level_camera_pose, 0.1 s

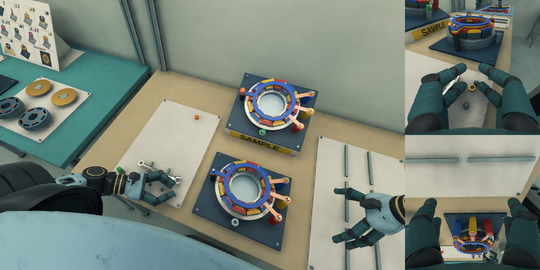R 381 544 98, -24 97 10, -38 0 -92, 112, tips 19 -66 132, 19 66 131, -19 66 131, -19 -66 131. L -108 608 192, 94 34 0, 0 0 -100, 18, tips 19 17 131, 19 -17 131, -19 -17 131, -19 17 131. Base. Camera 1531, 0 83 55, 100 0 0
R595636275476597510462500408112t500500500i500500500m500500500r500500500 L473652298594534500500500400018t500500500i500500500m500500500r500500500 B500500500

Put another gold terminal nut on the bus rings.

Rr500499500 L473653298594534500500500400018
